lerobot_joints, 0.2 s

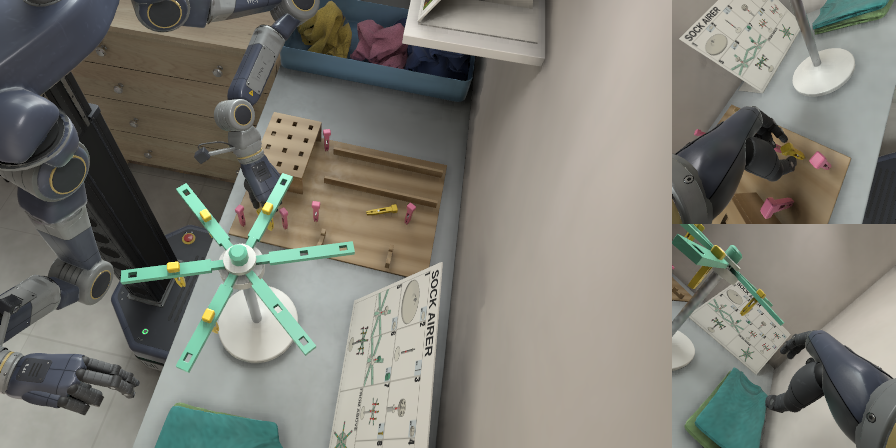R joints 105 18 -10 109 85 -108 -65, 255 -476 1051, 59 -2 -81, 79 21 57, 70, tips 15 4 125, 24 89 126, 6 89 125, -10 40 66, -21 39 60. L joints 37 69 -128 120 13 -53 80, 320 16 866, -5 -7 -100, -80 60 0, 14, tips 15 -26 124, 15 -68 126, 6 -43 74, -10 -40 66, -21 -39 60. Torso joints 631. Base. Camera 623 -575 1893, -10 50 -86, 97 25 3
{"right_j1.pos": 105.4, "right_j2.pos": 18.1, "right_j3.pos": -10.2, "right_j4.pos": 108.9, "right_j5.pos": 85.1, "right_j6.pos": -108.2, "right_j7.pos": -64.8, "right_grip.pos": 73, "right_thumb_x.pos": 14.9, "right_thumb_y.pos": 3.9, "right_thumb_z.pos": 124.6, "right_index_x.pos": 23.8, "right_index_y.pos": 89.2, "right_index_z.pos": 125.5, "right_middle_x.pos": 6.3, "right_middle_y.pos": 89.1, "right_middle_z.pos": 125.4, "right_ring_x.pos": -9.8, "right_ring_y.pos": 40.4, "right_ring_z.pos": 66.3, "right_little_x.pos": -20.9, "right_little_y.pos": 38.7, "right_little_z.pos": 59.9, "left_j1.pos": 37.2, "left_j2.pos": 69.0, "left_j3.pos": -128.5, "left_j4.pos": 119.9, "left_j5.pos": 12.8, "left_j6.pos": -53.4, "left_j7.pos": 80.3, "left_grip.pos": 15, "left_thumb_x.pos": 15.1, "left_thumb_y.pos": -26.4, "left_thumb_z.pos": 124.2, "left_index_x.pos": 14.7, "left_index_y.pos": -67.7, "left_index_z.pos": 125.9, "left_middle_x.pos": 6.4, "left_middle_y.pos": -43.4, "left_middle_z.pos": 73.9, "left_ring_x.pos": -9.7, "left_ring_y.pos": -40.1, "left_ring_z.pos": 65.6, "left_little_x.pos": -21.1, "left_little_y.pos": -39.1, "left_little_z.pos": 59.6, "t1.pos": 630.5, "forward.pos": 0.0, "left.pos": 0.0, "turn_left.pos": 0.0}

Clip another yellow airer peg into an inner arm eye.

{"right_j1.pos": 105.4, "right_j2.pos": 18.1, "right_j3.pos": -10.2, "right_j4.pos": 108.9, "right_j5.pos": 85.1, "right_j6.pos": -108.2, "right_j7.pos": -64.8, "right_grip.pos": 74, "right_thumb_x.pos": 14.9, "right_thumb_y.pos": 3.9, "right_thumb_z.pos": 124.6, "right_index_x.pos": 23.9, "right_index_y.pos": 89.3, "right_index_z.pos": 125.5, "right_middle_x.pos": 6.3, "right_middle_y.pos": 89.2, "right_middle_z.pos": 125.5, "right_ring_x.pos": -9.8, "right_ring_y.pos": 40.5, "right_ring_z.pos": 66.3, "right_little_x.pos": -20.8, "right_little_y.pos": 38.7, "right_little_z.pos": 59.9, "left_j1.pos": 37.2, "left_j2.pos": 69.0, "left_j3.pos": -128.4, "left_j4.pos": 119.9, "left_j5.pos": 12.9, "left_j6.pos": -53.4, "left_j7.pos": 80.3, "left_grip.pos": 7, "left_thumb_x.pos": 15.1, "left_thumb_y.pos": -30.3, "left_thumb_z.pos": 124.2, "left_index_x.pos": 15.7, "left_index_y.pos": -60.9, "left_index_z.pos": 124.9, "left_middle_x.pos": 6.3, "left_middle_y.pos": -43.3, "left_middle_z.pos": 73.6, "left_ring_x.pos": -9.5, "left_ring_y.pos": -40.0, "left_ring_z.pos": 65.9, "left_little_x.pos": -21.0, "left_little_y.pos": -39.0, "left_little_z.pos": 59.0, "t1.pos": 630.5, "forward.pos": -0.1, "left.pos": 0.0, "turn_left.pos": 0.0}
